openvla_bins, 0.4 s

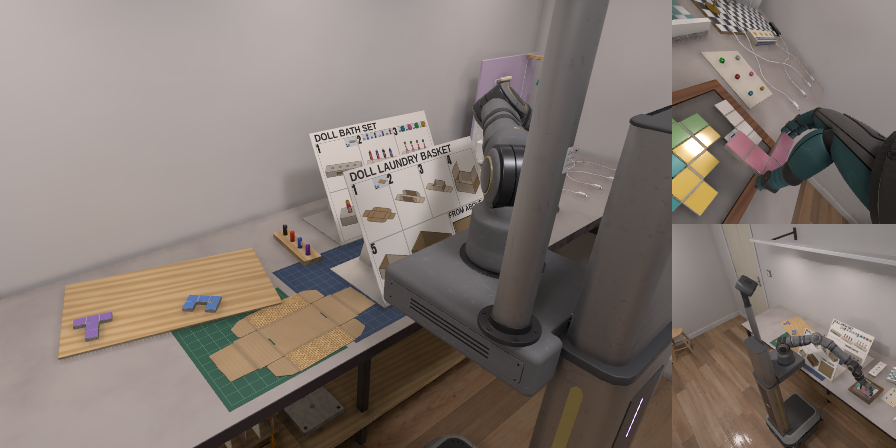R 611 -102 1407, -2 89 45, 77 -28 57, 66, tips 13 0 105, 18 79 106, 3 79 105. Base. Camera 636, 1 -89 -46

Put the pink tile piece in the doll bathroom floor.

127 147 138 128 130 129 162 128 128 128 128 128 128 128 128 128 128 128 128
